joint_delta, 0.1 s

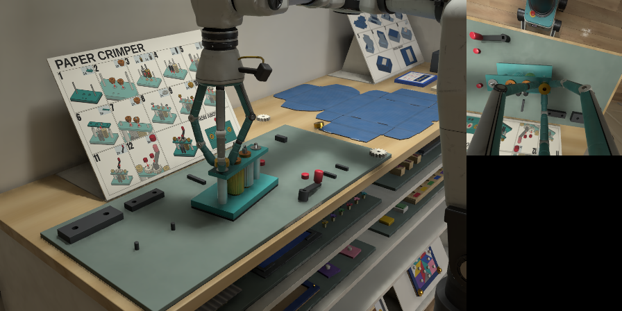R joints 97 14 -86 117 95 -91 29, 436 108 111, -2 2 -100, 28 96 2, 23, tips 0 -18 200, 16 9 200, -15 9 200. Torso joints 305. Base. Camera -152 692 485, 63 -66 -40, -72 -69 -1

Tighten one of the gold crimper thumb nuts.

R506502493507495509822485t500503499i496498498m505497498 B500500500
